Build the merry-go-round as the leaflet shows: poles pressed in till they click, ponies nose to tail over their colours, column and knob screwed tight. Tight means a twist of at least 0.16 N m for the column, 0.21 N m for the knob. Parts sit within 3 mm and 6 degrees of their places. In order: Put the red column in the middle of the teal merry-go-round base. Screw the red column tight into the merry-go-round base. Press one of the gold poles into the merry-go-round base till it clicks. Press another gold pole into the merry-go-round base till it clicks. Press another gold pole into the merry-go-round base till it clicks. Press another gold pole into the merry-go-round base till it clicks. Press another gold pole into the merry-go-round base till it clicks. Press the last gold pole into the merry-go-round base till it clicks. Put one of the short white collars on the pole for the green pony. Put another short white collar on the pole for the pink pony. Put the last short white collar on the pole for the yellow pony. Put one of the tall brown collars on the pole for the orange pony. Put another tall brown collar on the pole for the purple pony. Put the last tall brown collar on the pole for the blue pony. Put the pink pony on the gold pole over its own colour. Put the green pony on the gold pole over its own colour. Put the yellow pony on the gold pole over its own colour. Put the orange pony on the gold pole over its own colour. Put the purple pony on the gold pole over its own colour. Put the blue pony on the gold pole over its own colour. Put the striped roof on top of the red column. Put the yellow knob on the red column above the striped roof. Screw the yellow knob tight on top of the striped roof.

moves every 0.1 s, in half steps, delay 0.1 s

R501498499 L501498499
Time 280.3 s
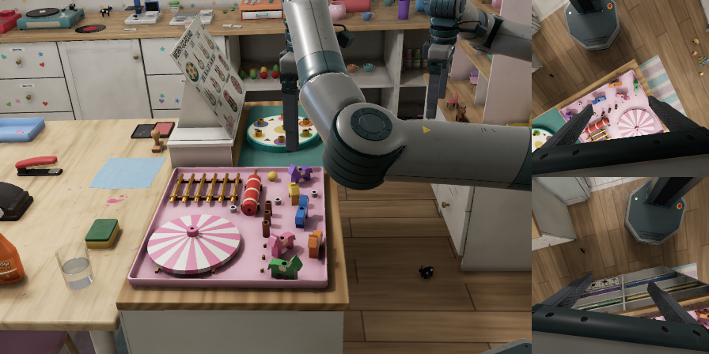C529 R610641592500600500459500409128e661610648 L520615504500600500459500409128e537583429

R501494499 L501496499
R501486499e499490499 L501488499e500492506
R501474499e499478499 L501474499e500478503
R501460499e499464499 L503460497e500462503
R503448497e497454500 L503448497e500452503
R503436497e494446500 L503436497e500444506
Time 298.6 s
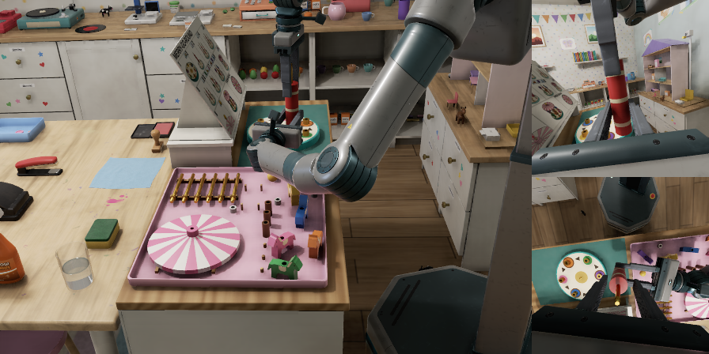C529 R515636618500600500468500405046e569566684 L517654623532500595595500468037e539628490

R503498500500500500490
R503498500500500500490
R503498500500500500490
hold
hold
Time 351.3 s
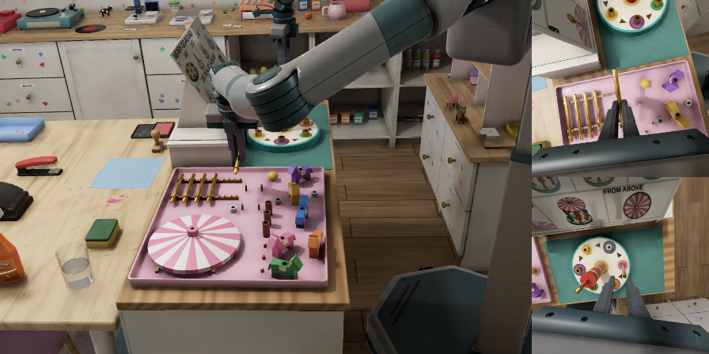C529 R512648685499600501532499595026e594576712 L478670584503596526599501488009e508588489

R565450376499500499500 L562462551550508492500
R555458366 L559466551550508492500
R535462362 L555472550550508492500
R514462360 L554476551550508492500
R497466363 L552480553548508490500
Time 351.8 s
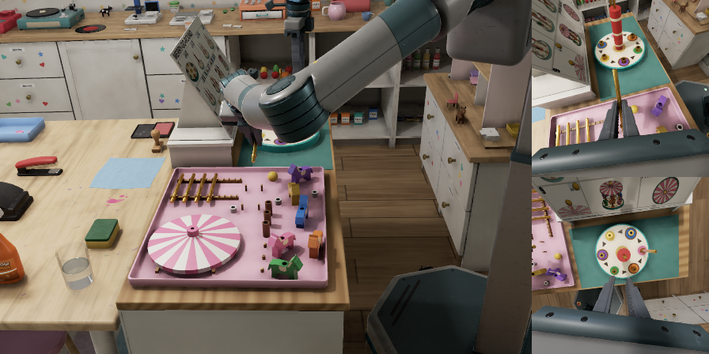C529 R523638661499600501532500595026e592574711 L490663594510582557598500482009e514589479

R486466362 L549482555548508490500
R479466364 L549482558548506490500
R475466365 L551482557548506490500
R478470380 L551482557548506490500
R485476405 L551482554547506489500
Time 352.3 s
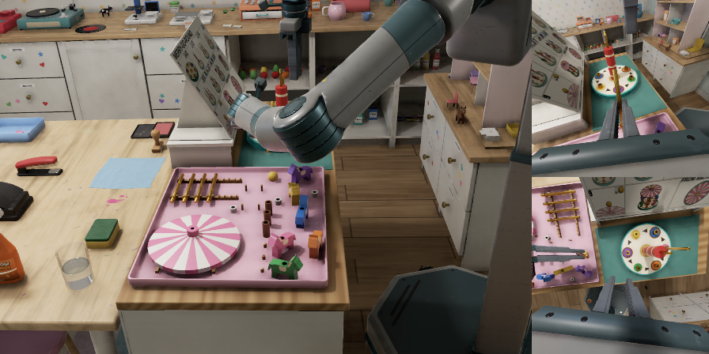C529 R519631630500600501532499595026e577572695 L501659606520555581597500476009e521597476

R492484439 L551482554547506489500
L552482553547506489500e557598537
L555482553549508487500e562602546
L556482551547508486500
L554484548546506487500
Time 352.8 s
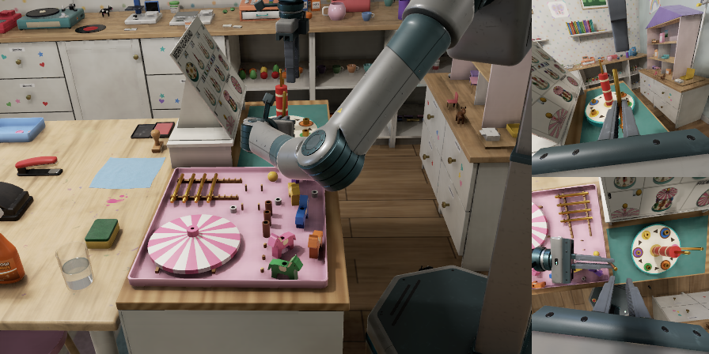C529 R517628620500600501532499595026e571570686 L510656616527527592596500472009e531615481

L547484544541504489500
L533486529530502491500
hold
L508494506
hold
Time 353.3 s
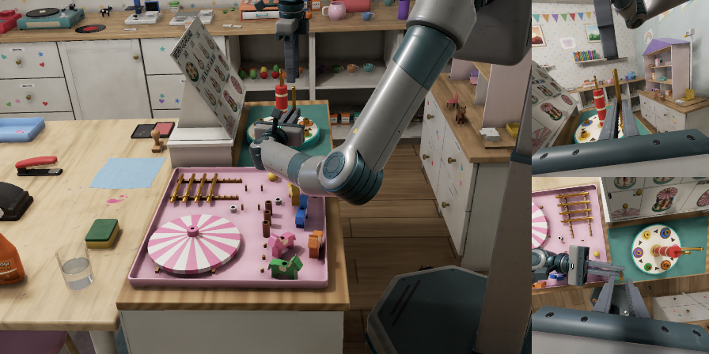C529 R517628620500600500532500595026e571570685 L518654623531501595595500469009e542631490

hold
hold
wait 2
R506514500
R508528500
R508542500
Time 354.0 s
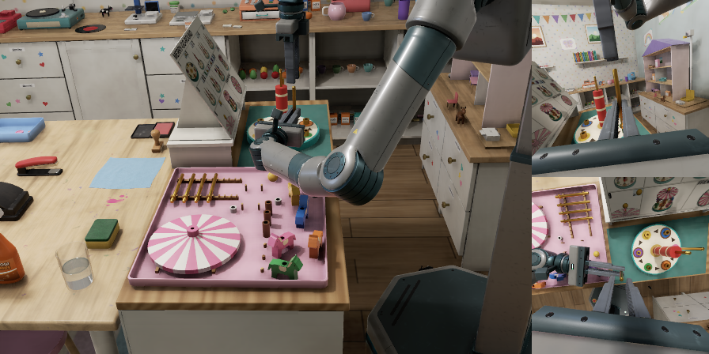C529 R517629620500600500532500595026e571570685 L518654624531500595595500469009e542631491

R506544500
R504544499
R501540499
R501526499
R503514500
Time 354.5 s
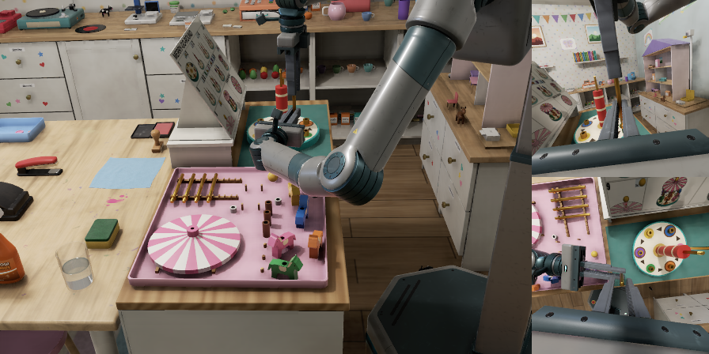C529 R517638620500600500532500595026e572575685 L518654624531500595595500469009e542631491

hold
hold
R503498500500500500474
R503498500
hold
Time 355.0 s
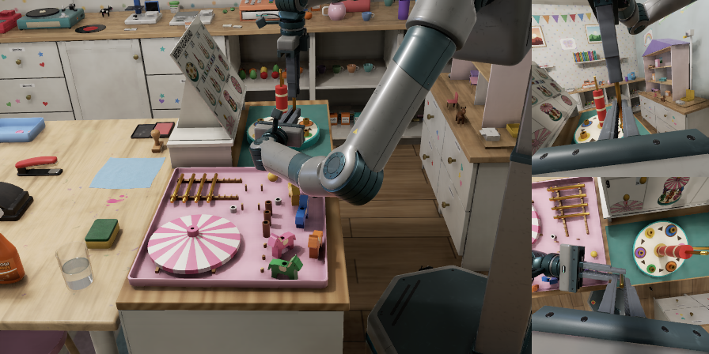C529 R517639620500600501532499595009e572577685 L518654624531500595595500469009e542631491

hold
hold
hold
L503498503500500500533
hold
hold
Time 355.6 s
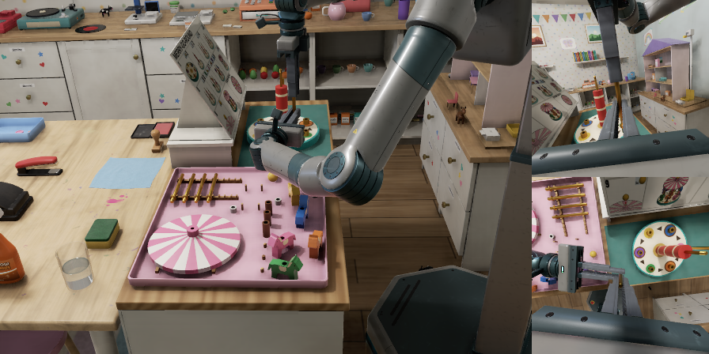C529 R517639620501600501532499595009e572576684 L518654623531500595595500469016e542631491

R504498502
L499500487497500503500
L490502460491500503500
R495500510 L474504431481500506478
R482504528 L456506412469498510500
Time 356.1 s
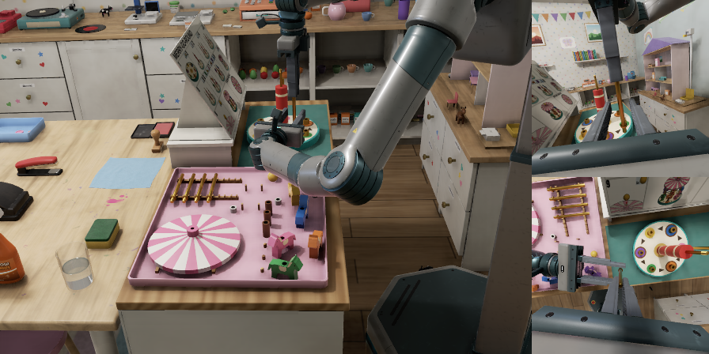C529 R517639620500600500532500595009e572577685 L518654622531502595595500469042e542630489

R466508554 L443506411460494513500
R452512578 L437508422456492514500
R442514593 L437510439454490513500
R436514601 L438512451453490514500
R434514605 L438512454451488513500
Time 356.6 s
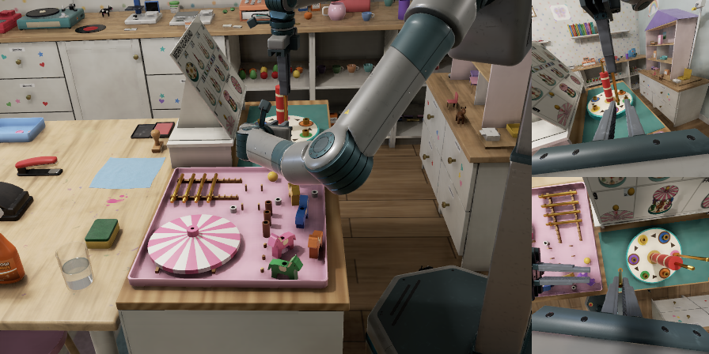C529 R510642631501600500532500595009e573576687 L507656606527529592596500472020e533612475

R439518607 L436512453451488513500
R448518612 L438512451453488511500
R458516616 L439514453453488511500
R471514621 L438516457452490510500e453440517
R481512625 L435518460450490508500
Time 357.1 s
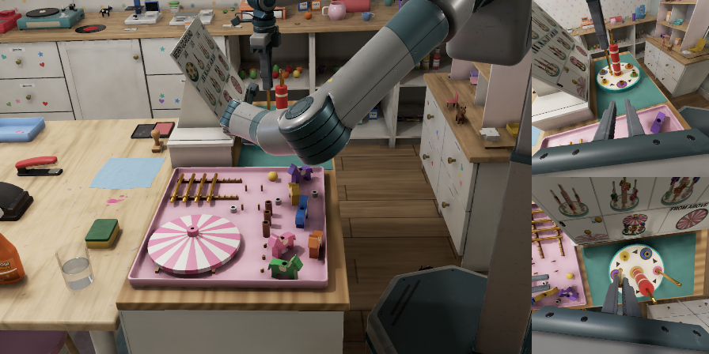C529 R499645650501600500532500595009e574574690 L495659597517556581598500479020e522594472

R488512616 L432520460449490510500
R491510599 L431524458449490510500
R495506568 L432526460449492510500
R499502540 L433530461450492508500
L436532467449492507500
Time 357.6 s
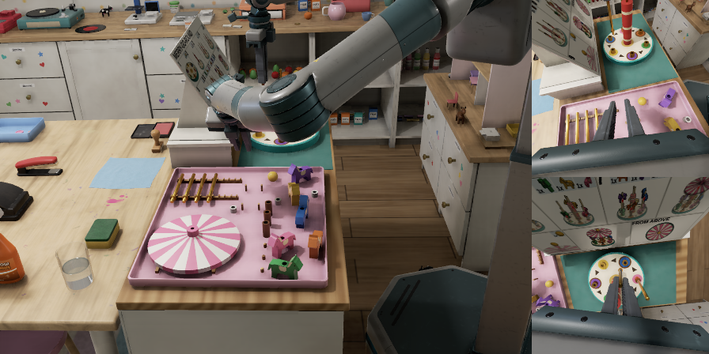C529 R494648674501600500532500595009e577574694 L480664588508583555599500486020e514587478

L436534470449492507500
L437534474449494507500
L439536473447494505500
R503498500 L441534473450494506500
L447532473452494504500
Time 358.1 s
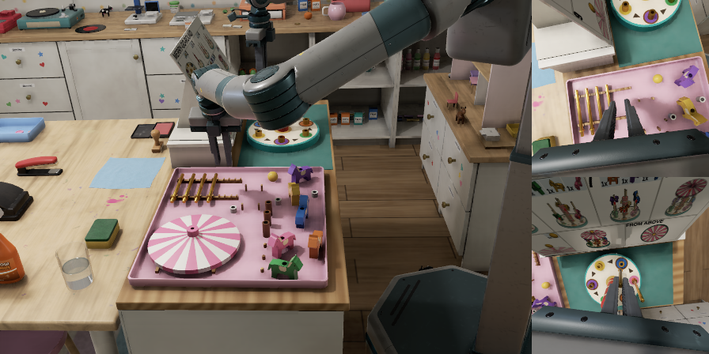C529 R494649676500600500532500595009e577573695 L468671582503596527600500491020e506588493

L460524478462496503500
L476512487
hold
hold
hold
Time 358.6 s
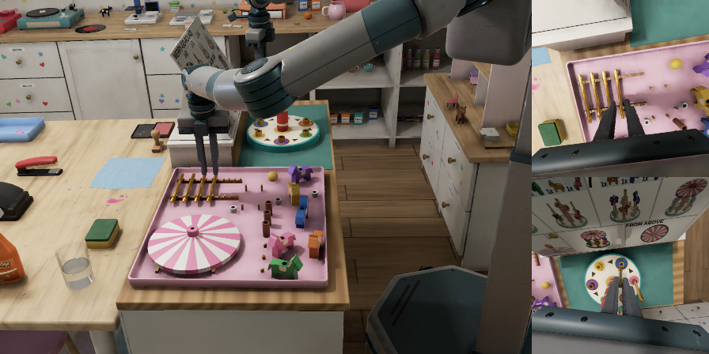C529 R494649676500600500532500595009e577573695 L458677578500600501600500494020e502589507

hold
hold
hold
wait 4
R491508508 L503520503499500501503
R481516512 L503544506e502518526
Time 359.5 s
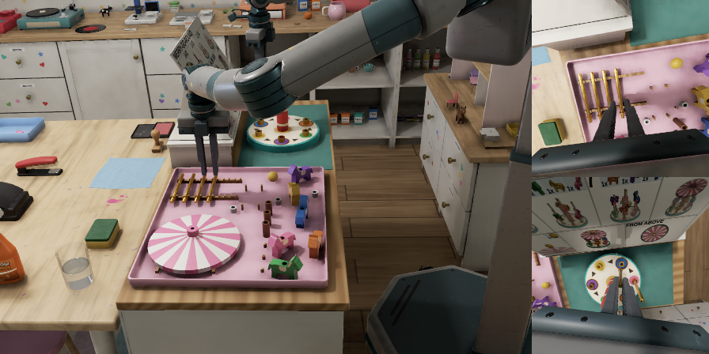C529 R494649676500600500532500595009e577573695 L458677578500600500600500494020e502589507

R480522514 L504560507500500500495
R486522511 L501564504
R494522505 L500558500
R500518503 L499552499
R503512500 L500536500
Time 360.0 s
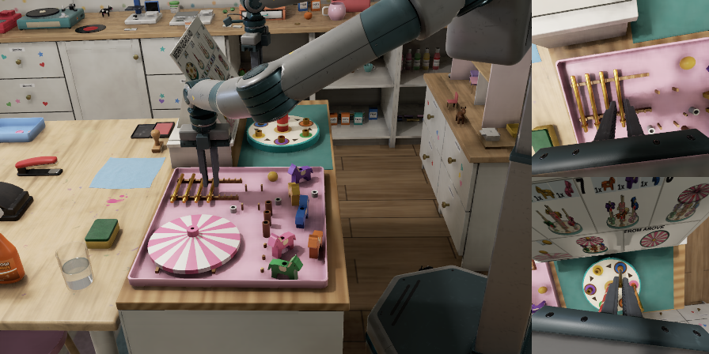C529 R490653678501600500532500595009e575575690 L458688578500600500600500494018e503594511

hold
hold
hold
hold
hold
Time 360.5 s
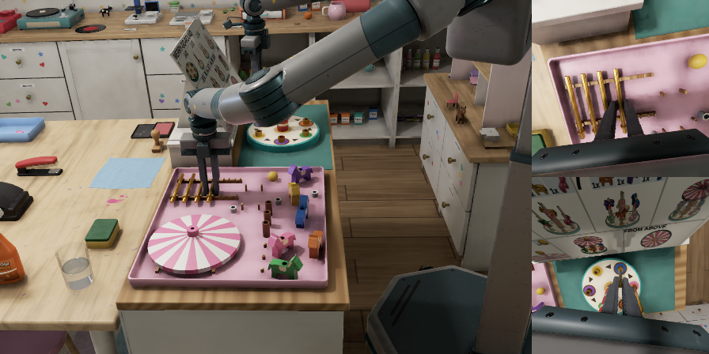C529 R490655678501600500532500595009e574576689 L458693578500600500600500494018e504596512

R503504500 L503496500499500501482
R503512500
R504518502
R503520503
hold
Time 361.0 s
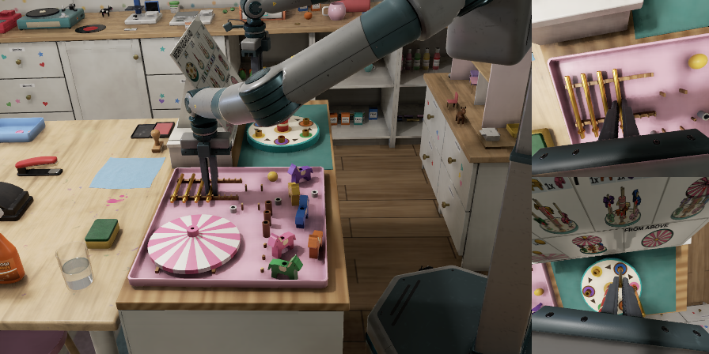C529 R490657678501600500532500595009e574577688 L458693578500600499600500494009e504596512

R503508503
hold
hold
hold
R503500500500500500500
hold
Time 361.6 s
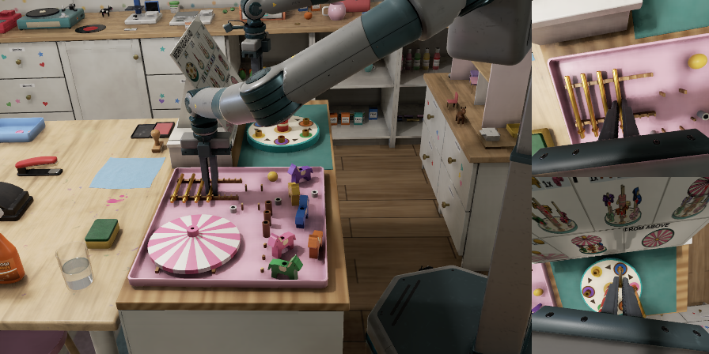C529 R490657678501600500532500595009e574577688 L458692578500600499600500494009e504596513

hold
hold
R503498500
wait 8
R503498500500500500517 L503474500
L506448503503500500500
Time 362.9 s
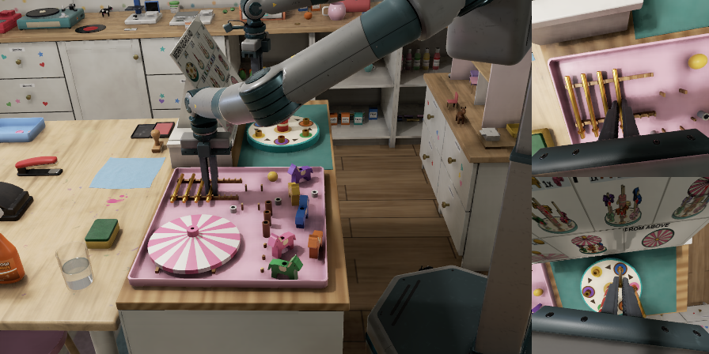C529 R490657678501600500532500595009e574577688 L458692578500600499600500494009e504596513

L514424509513502499500
R506494500 L528416512524504497500
R504476502500500503500 L543424517535504497500
R506454500 L556436519543504496500
R509430483 L563448523547506494500
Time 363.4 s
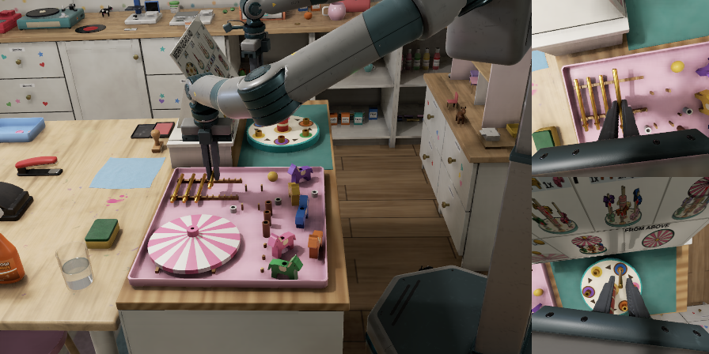C529 R490657678501600500532500595026e574577689 L460682580500600507600500492009e504591503

R520416460 L566450526550506494500
R531422427 L567452530550506494500e534490422
R540436399 L568450532550506494500
R546450385 L570452533550506494500
R549458383 L570454536550506492500
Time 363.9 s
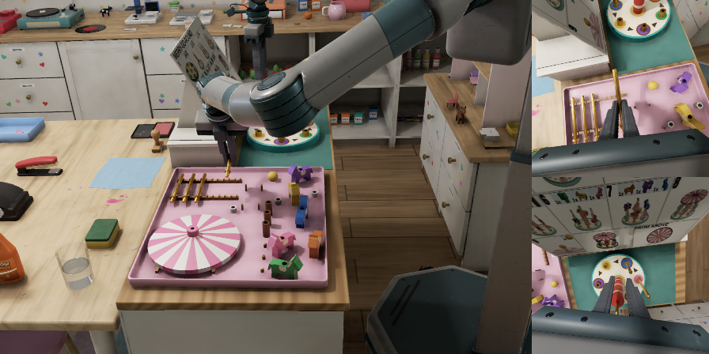C529 R493644671499600500532500595026e576571694 L472671585504592538599500489009e511589485

R552462380 L571458543550508492500
R556466379 L569460547550508492500
R559466379 L569464550548508493500
R562466382 L568468552548508493500
R562466382 L568472557547508492500
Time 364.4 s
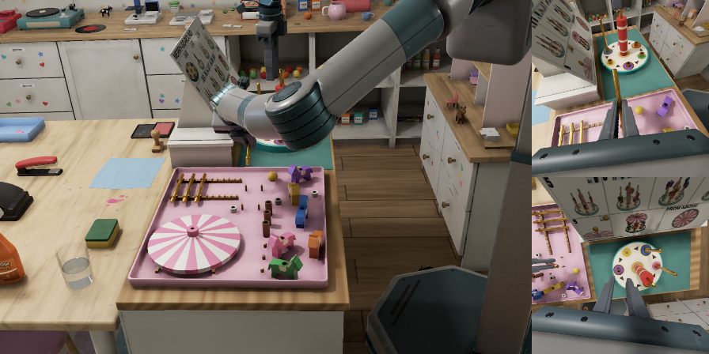C529 R504635644499600501532500595026e575569692 L487662594512572569599500483009e518591475

R560466386 L566478561548508490500
R553470401 L566480564548508490500
R543474424 L567482566548508490500
R528482454 L567480566547510489500
R516488476 L567480566547510489500
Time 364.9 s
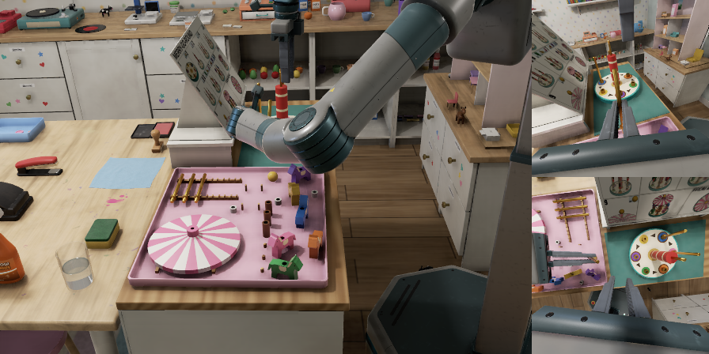C529 R513629624499600501532500595026e571568686 L499658605520547586597500478009e526604475

L567480566547510489500
L567484566546508487500
L563484561543508487500
L555486553539508488500
L539488535527506491500
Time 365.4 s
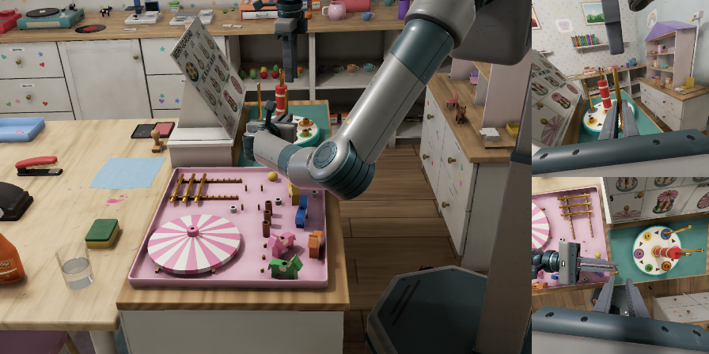C529 R516628619500600500532500595026e570568685 L514655619529513595596500470009e538625486

hold
L510496507
hold
hold
hold
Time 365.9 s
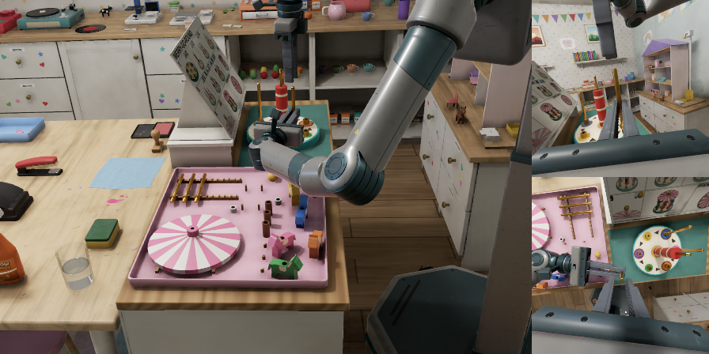C529 R516628619500600500532500595026e570568685 L518654623532500595595500468009e543632491

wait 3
R507512504
R513528507
R513540507
R510544507
R507544504
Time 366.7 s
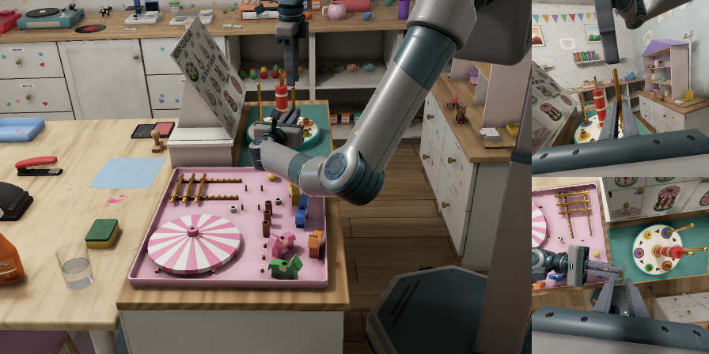C529 R517631620500600500532500595026e571570686 L518654623532500595595500468009e543632492

R507542504
R506530503
hold
R503504500500500500500
hold
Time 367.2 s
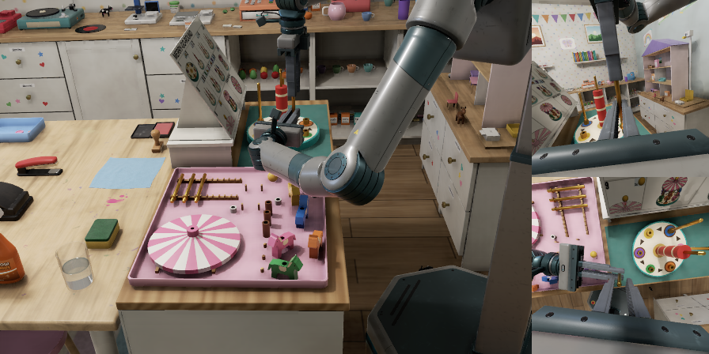C529 R517639621500600500532500595026e572575686 L518654623532500595595500468009e543632492

R504498499500500500474
hold
hold
hold
hold
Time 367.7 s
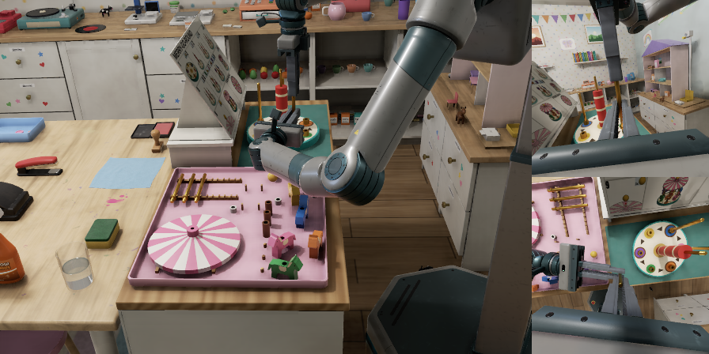C529 R517639621500600500532500595009e572575686 L518654623532500595595500468009e543632492

hold
L503498500499498501533
hold
hold
hold
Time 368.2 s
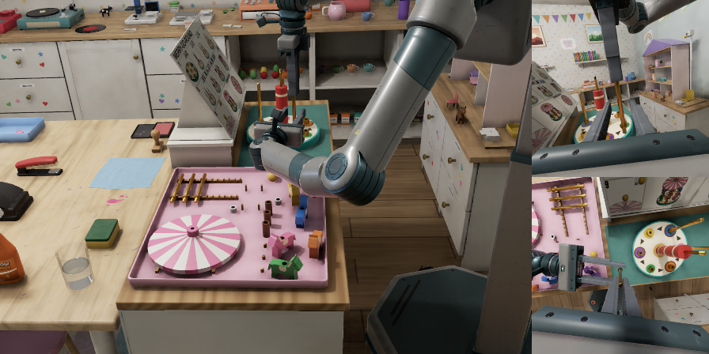C529 R518639621500600500532500595009e572575686 L518653624531500595595500469042e543632491

L498500486496500501500e488488490
L490502460491500503500e483470467
R505500514 L475504433481500506478e472446444
R512502536 L457508417469496510500
R521508566 L446510416460494513500
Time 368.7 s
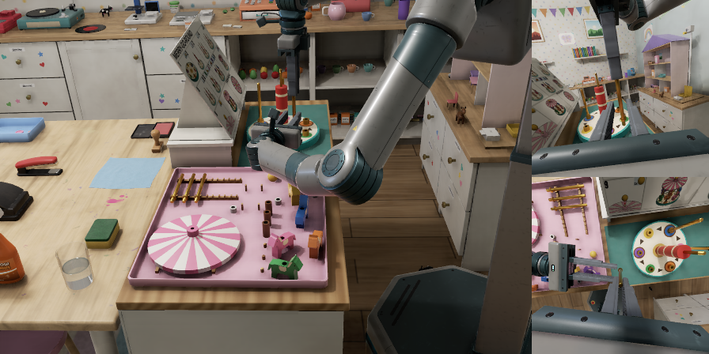C529 R518639622500600500532500595009e572575686 L515654617531507595595500469019e541628486

R527514596 L439510429456492514500
R530518617 L438510443453490514500
R536520628 L436512450451490513500
R537522633 L436512453451488513500
R538522634 L435512454451488513500
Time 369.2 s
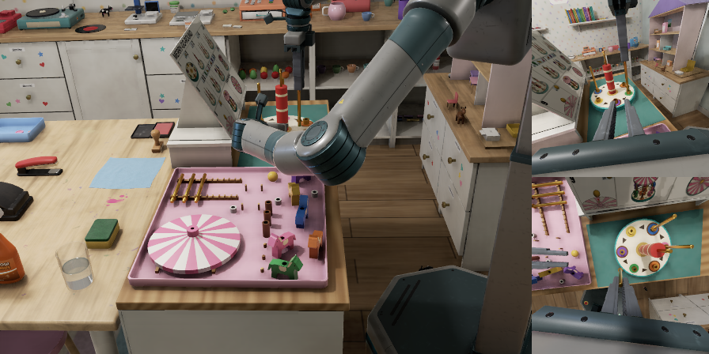C529 R523643642500600500532500595009e582576700 L503657604524539589597500475020e530608474

R538520634 L435512454451488513500
R538520634 L433514455451488513500
R537518621 L431516458452490510500
R534516603 L426518457450490508500
R525512573 L422520458450490508500
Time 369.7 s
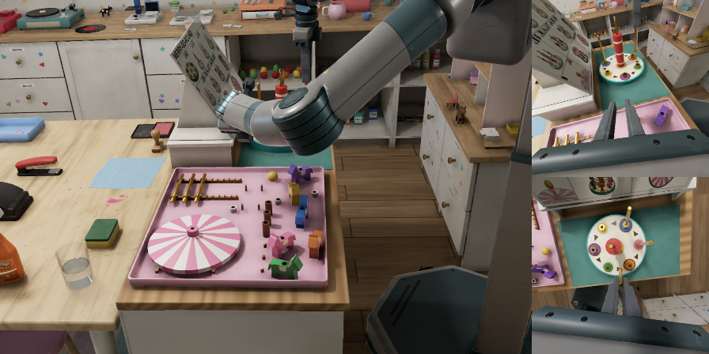C529 R530647668500600500532500595009e599576716 L489661595513568573598500482020e520592473

R514508541 L423522459450490508500
L422526461450490508500
L421530462447492508500
L419532466447492508500
L419536469449494507500
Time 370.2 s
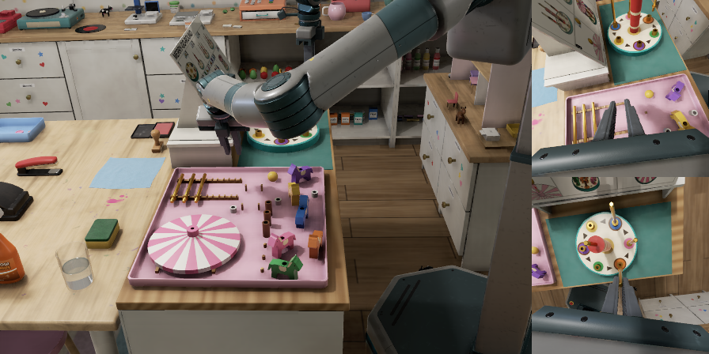C529 R532649675500600500532500595009e604577720 L473666587506589546599500488020e512588482

L417538473449494507500
L417536473447494505500e453500616
L420532476450494506500
L427528478455494504500
L445520480463496505500
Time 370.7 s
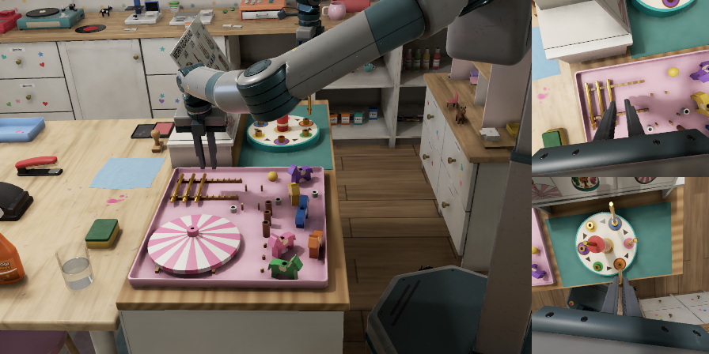C529 R532649675500600500532500595009e605577720 L456674581501599513600500493020e503588502

L469510488
hold
L499500499496500501500
hold
hold
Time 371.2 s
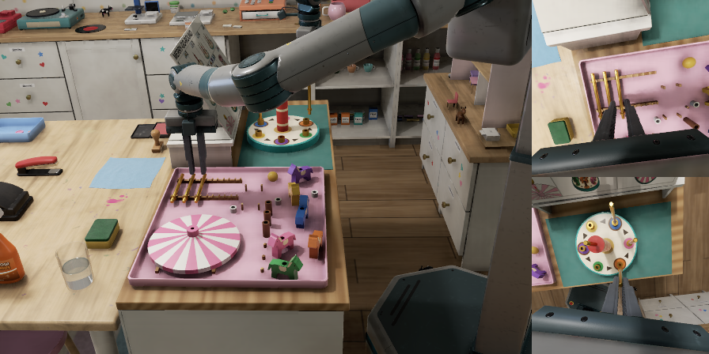C529 R532649675500600500532500595009e605577720 L450676579500600500600500494020e500588513

hold
L503498500
hold
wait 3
R493508501 L503520500500500500503
R484518501 L503542497
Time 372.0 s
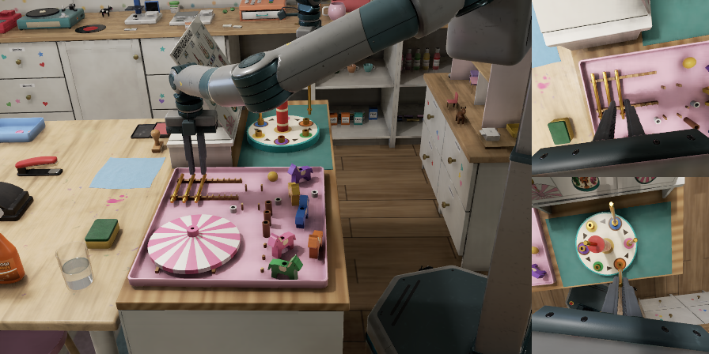C529 R532649675500600500532500595009e605577720 L450677579500600500600500494020e500588513

R484524501 L503558497500500500495
R491522503 L503562497
R499520501 L504558499
R503518500 L506552500
L504534499
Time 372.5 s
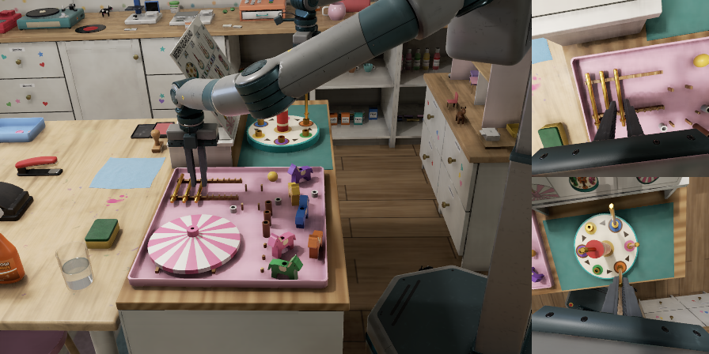C529 R529653676500600500532500595009e603579718 L450687579500600500600500494018e502594516

hold
hold
hold
hold
L501498501
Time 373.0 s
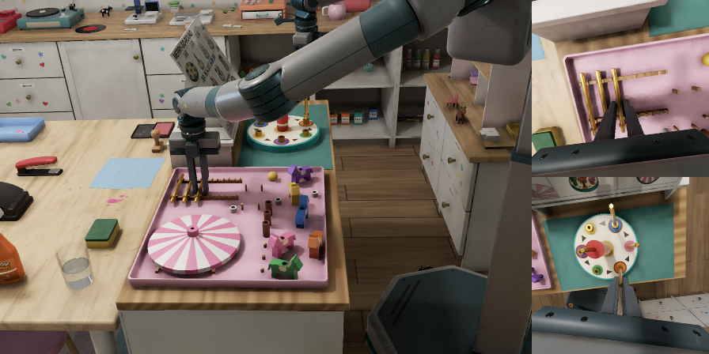C529 R529653675500600500532500595009e603579718 L450692579500600500600500494018e503596518

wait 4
R504504502
R504496502
R503496500
R503494497
hold
R503496497
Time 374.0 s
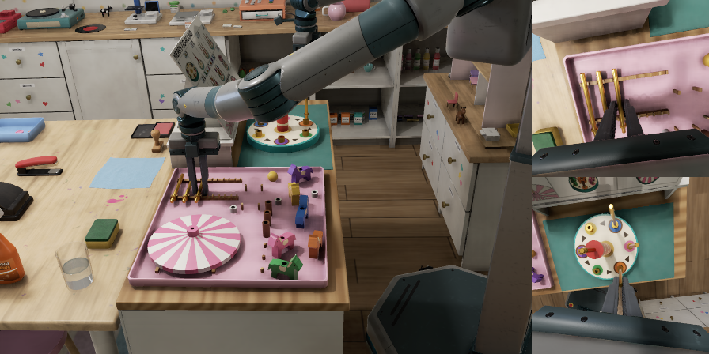C529 R529653676500600500532500595009e603579718 L450692579500600500600500494018e503596518

R503500500
R503506500
R503510500
R501512499
hold
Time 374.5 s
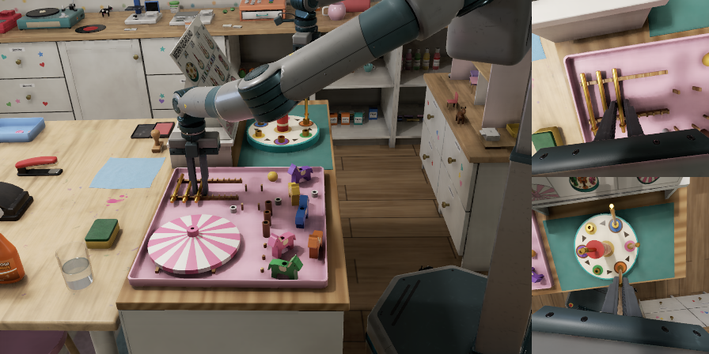C529 R529653675500600500532500595009e603579718 L450692579500600500600500494018e503596517

hold
R504512499
hold
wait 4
R506502500
R504494502
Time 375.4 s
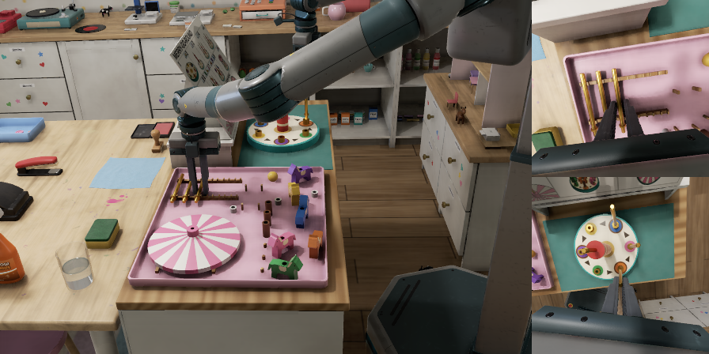C529 R529653675500600501532499595009e602579718 L450692579500600500600500494018e503596518

R504492502
hold
R503492500
hold
R503502500
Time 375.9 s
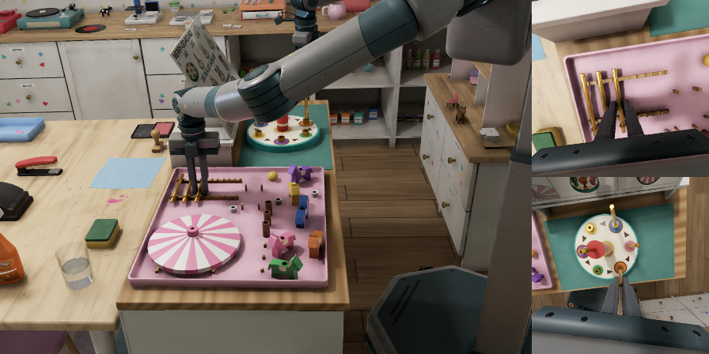C529 R529652675500600500532500595009e603579718 L450692579500600500600500494018e503596517

R500508500
R501512499
R501512499
hold
hold
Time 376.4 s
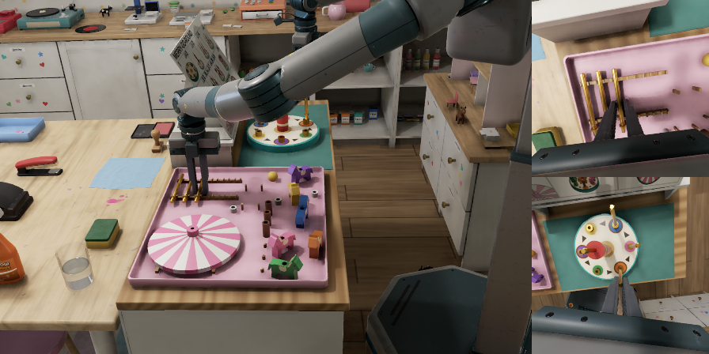C529 R529653675500600501532499595009e602579718 L450692579500600500600500494018e503596517

hold
hold
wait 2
R506502500
R504496502
R503494500
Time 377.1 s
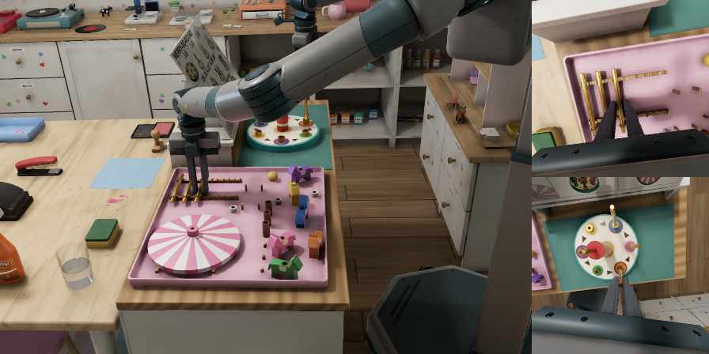C529 R529653675500600501532499595009e602579718 L450692579500600500600500494018e503596518

R500494500
hold
hold
R503502500
R503506500
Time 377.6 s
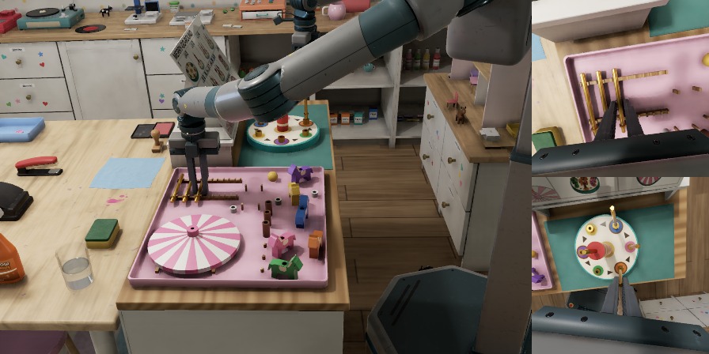C529 R528653675500600500532500595009e602579718 L450692579500600500600500494018e503596517

R503512500
R503512500
hold
hold
hold
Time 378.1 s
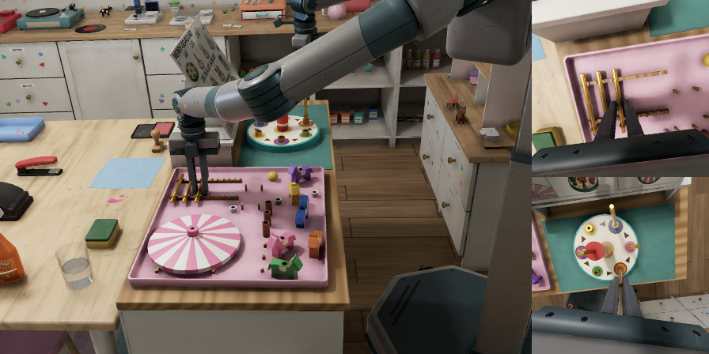C529 R528655675500600501532500595009e602580717 L450692579500600500600500494018e503596517

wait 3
R503506500 L503496500500500500482
R503512500
R501518499
R503516497
R504512499
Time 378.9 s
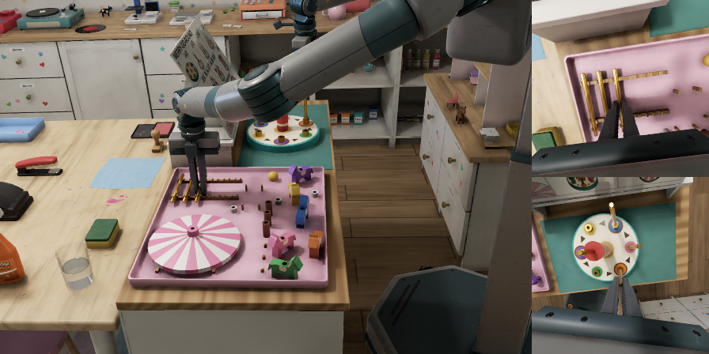C529 R528656675500600501532500595009e602581717 L450692579500600500600500494009e503596517

R504508499
hold
hold
R503498500500500500500
hold
hold
